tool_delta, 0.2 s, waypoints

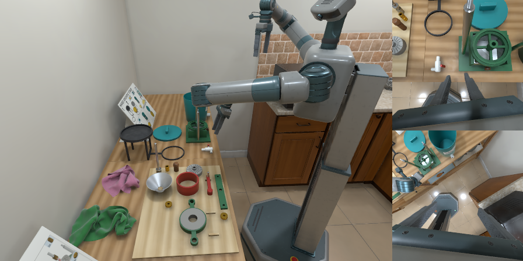R 392 257 1365, 0 100 0, 63 0 78, 128. L 113 677 1147, -31 95 -5, -18 0 98, 42. Base. Camera 771, -1 51 86, 100 1 0

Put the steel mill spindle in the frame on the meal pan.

R500501500500500500500 L548448503504504493500 B500500500
